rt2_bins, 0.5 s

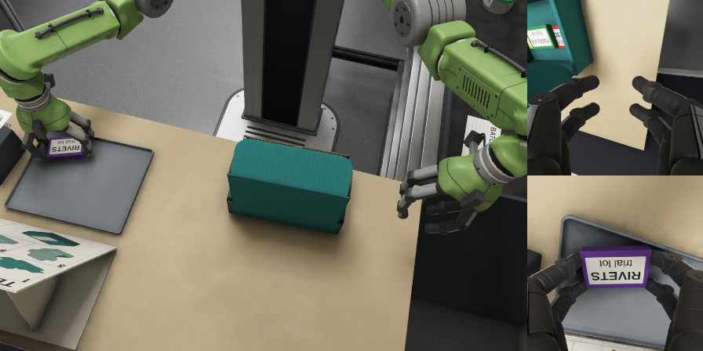R 516 -352 20, 6 2 -100, -37 93 0, 68, tips 18 -41 146, 18 43 146, -18 43 147, -18 -41 146. L 524 362 150, 14 -34 -93, 8 94 -33, 36, tips 19 26 146, 18 -26 147, -18 -27 147, -18 26 147. Base. Camera 886 173 841, -45 -11 -88, -27 96 2

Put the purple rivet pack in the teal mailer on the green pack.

0 124 145 169 129 128 124 147 128 118 131 128 141 134 128 141 134 128 115 134 128 128 128 128 128 128 182 128 128 128 128 128 128 128 128 128 128 128 128 128 128 128
